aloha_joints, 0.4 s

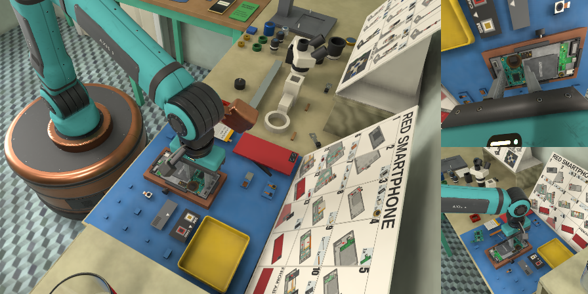R joints 10 15 94 0 71 -104, 781 -131 35, 0 0 -100, -100 -6 0, 38. Camera 1005 -427 639, -30 53 -80, 86 52 2
[0.179, 0.260, 1.647, -0.002, 1.232, -1.812, 0.35]

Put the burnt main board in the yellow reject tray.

[0.179, 0.258, 1.641, -0.002, 1.240, -1.812, 0.29]
